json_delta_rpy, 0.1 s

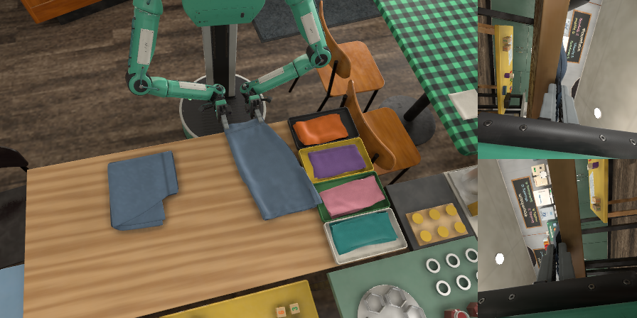R 464 -33 7, 99 10 10, 10 1 -99, 5. L 446 127 1, 97 10 21, -20 -2 98, 5. Base. Camera 1190 -121 1293, -40 9 -91, 14 99 3

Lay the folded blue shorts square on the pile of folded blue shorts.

{"right": {"position": {"x": 1.9, "y": -0.8, "z": 5.6}, "rotation": {"roll": 0.0, "pitch": 2.2, "yaw": 0.0}, "grip": 0.03}, "left": {"position": {"x": 2.7, "y": -0.8, "z": 5.7}, "rotation": {"roll": -0.5, "pitch": 2.6, "yaw": 0.0}, "grip": 0.02}}
